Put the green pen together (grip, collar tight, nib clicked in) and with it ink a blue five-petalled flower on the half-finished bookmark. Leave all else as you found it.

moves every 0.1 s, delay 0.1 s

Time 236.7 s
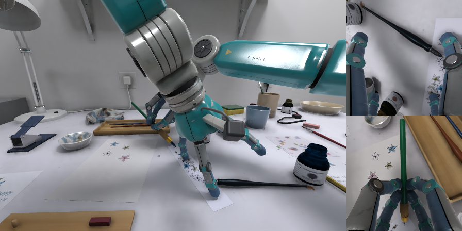C517 R485531338436577503571557540011t500488622i511500622m500512623r487500623e571496287 L520534310550585519470538413126t500573623i573500623m500427623r427500623e452430292 E506517

R497500503i480504487m499477486r522504486
R497499503i480504487m499477486r522504486
R496498502i480504487m499477486r522504486 Lr501500500
R496499500i480504487m499477486r522504486 Lt500500499
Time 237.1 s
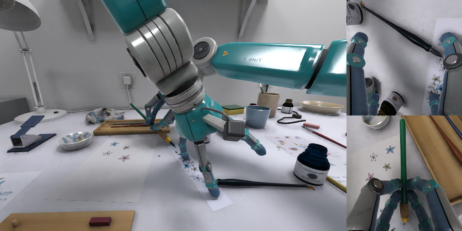C517 R484531340436577503572557540011t500488622i511500622m500512623r487500623e569496287 L520534310550585519470538413126t500573623i573500623m500427623r427500623e452430292 E506517

R496499498i480504487m499477486r522504486
R497499498i480504487m499477485r522504486
Ri480504487m499477485r522504486
Ri480504487m499477486r522504486
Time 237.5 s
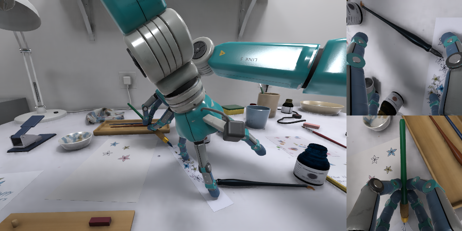C517 R482531339436577503571557540011t500488622i511500622m500512623r487500623e568496288 L520534310550584520470538413126t500573622i573500623m500427623r427500623e452431292 E506517

Ri480504487m499477486r522504486 Lt500500501
Ri480504487m499477486r522504486
R501497499i480504487m499477486r522504486 Lr502500501
R503496498i480504487m499477486r522504486
R509497493i480504487m499477485r522504486
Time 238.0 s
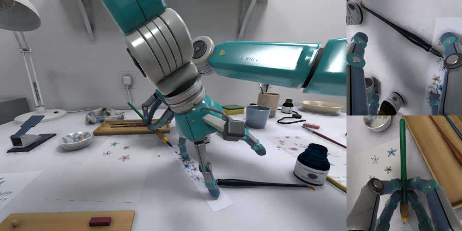C517 R483531339436577503571557540011t500488622i511500622m500512623r487500623e568496288 L520534310550584519470538413126t500573623i573500623m500427623r427500623e452430292 E506517

R513498490i480504487m499477485r522504486
R509500493i480504487m499477485r522504486
R502502499i480504487m499477485r522504486
R499502503i480504487m499477485r522504486
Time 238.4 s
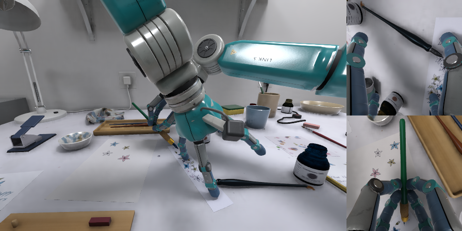C517 R486531336436577503571557540011t500488622i511500622m500512623r487500623e573497287 L520534310550585519469538413126t500573623i573500623m500427623r427500623e452430292 E506517

R499500504i480504487m499477486r522504486
R499499504i480504487m499477486r522504486 Lr502500501
R498499504i480504487m499477486r522504486
R496499502i480504487m499477486r522504486
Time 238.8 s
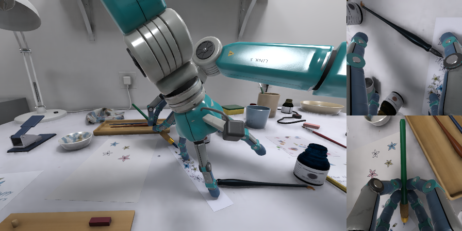C517 R486531338436577503572557540011t500488622i511500622m500512623r487500623e572497287 L520534310550584519470538413126t500573623i573500623m500427623r427500623e452430292 E506517

R496499502i480504487m499477486r522504486
R496499503i480504487m499477486r522504486
R497499503i480504487m499477486r522504486
R498498503i480504487m499477486r522504486 Lr502500502
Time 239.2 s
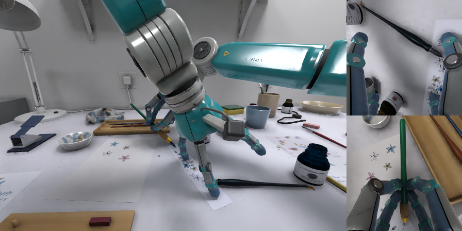C517 R484531339437577503572557540011t500488622i511500622m500512623r487500623e570496287 L520534310550584519470538413126t500573623i573500623m500427623r427500623e452430292 E506517

R499498504i480504487m499477486r522504486
R501499505i480504487m499477486r522504486
R503499504i480504487m499477485r522504486
R504498502i480504487m499477485r522504486 Lr501500500
